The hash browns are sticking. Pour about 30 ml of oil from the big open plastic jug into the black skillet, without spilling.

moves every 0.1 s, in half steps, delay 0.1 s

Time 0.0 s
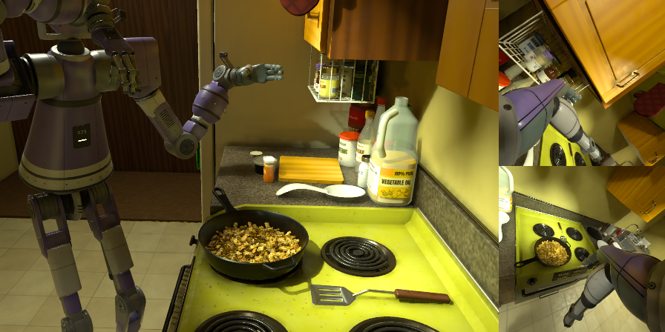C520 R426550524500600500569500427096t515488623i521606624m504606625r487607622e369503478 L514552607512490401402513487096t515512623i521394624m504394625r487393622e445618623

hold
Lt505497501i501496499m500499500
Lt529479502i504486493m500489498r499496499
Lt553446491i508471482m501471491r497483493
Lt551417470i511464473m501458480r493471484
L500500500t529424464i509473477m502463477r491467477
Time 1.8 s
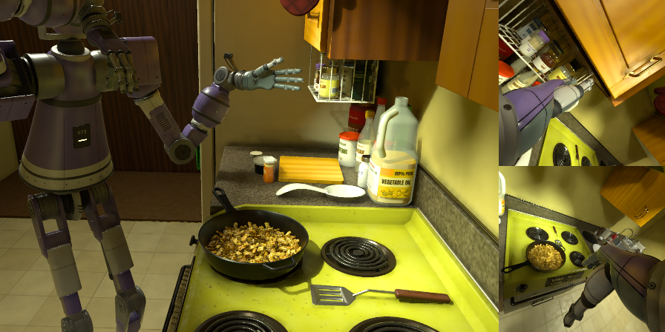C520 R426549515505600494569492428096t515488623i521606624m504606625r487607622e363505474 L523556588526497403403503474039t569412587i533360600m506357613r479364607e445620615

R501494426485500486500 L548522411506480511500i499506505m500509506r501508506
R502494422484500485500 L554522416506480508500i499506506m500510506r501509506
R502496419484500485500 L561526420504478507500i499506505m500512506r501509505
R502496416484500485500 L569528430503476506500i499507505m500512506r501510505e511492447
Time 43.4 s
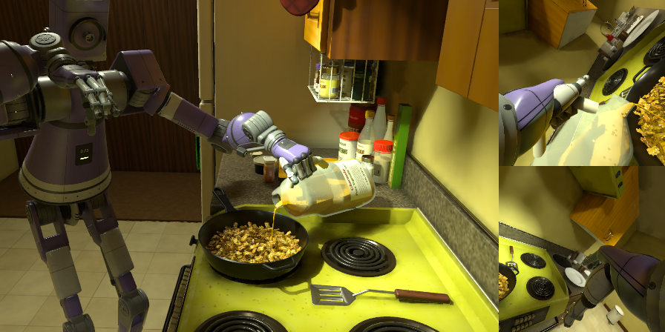C520 R429558467534587464560450437096t515488623i521606624m504606625r487607622e343553453 L541608504550583475462547580000t566405579i521461555m505461553r489464555e484605602

L502488504499500504500
L504480507496500507500
L507478510493498507500
L506480508493498507500
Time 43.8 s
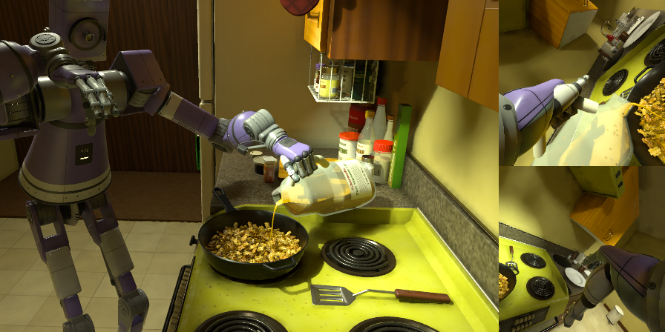C520 R429558467534587464560450437096t515488623i521606624m504606625r487607622e343553453 L542607504549583474461547579000t566405579i521461556m505461553r489464555e485604602

L504484507495500509500
L506484505496500507500
L506486505497500506500
L503490506499500504500
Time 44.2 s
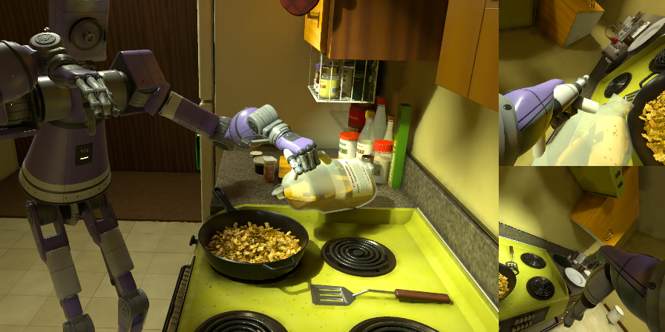C520 R429558467534587464560450437096t515488623i521606624m504606625r487607622e343553453 L543604506545584470459549577000t566405579i521461556m505461553r489464555e485603603

hold
L499496501500500503500
hold
hold
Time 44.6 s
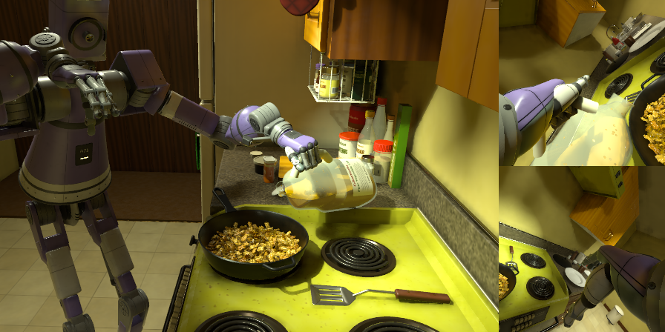C520 R428558467534587464560450437096t515488623i521606624m504606625r487607622e343553453 L544603506544585470458549576000t566405579i521461556m505461553r489464555e486602603

hold
hold
hold
hold
